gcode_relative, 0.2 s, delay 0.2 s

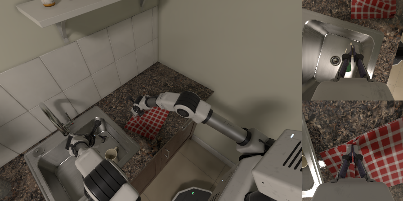R 763 -109 943, 37 -3 -93, -8 -100 0, 2. L 712 158 1040, 14 -54 -83, -97 -24 0, 4. Camera 232 249 1835, 46 -45 -76, -72 -69 -3

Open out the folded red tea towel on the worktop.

T1 G91 G1 X-2.6 Y-2.7 Z11.1 A0.0 B0.0 C0.0 S0.0
T2 G91 G1 X0.4 Y0.0 Z-0.3 A0.0 B0.0 C0.0 S7.0
